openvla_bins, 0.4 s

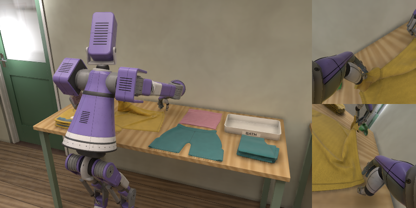R 59 32 2028, 6 89 45, -77 -24 59, 40, tips 15 19 124, 21 74 125, 4 74 125, -12 75 122. L -240 -25 2020, 1 92 39, -23 38 -89, 0, tips 16 -48 121, 23 -58 126, 3 -53 125, -12 -49 122. Base. Camera 879, -1 -92 -39

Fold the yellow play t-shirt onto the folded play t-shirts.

129 124 127 123 175 151 123 129 125 128 127 131 128 128 131 128 128 131 127 128 128 128 128 128 128 0 128 128 128 128 128 128 128 128 128 128 128 128 128 128 128
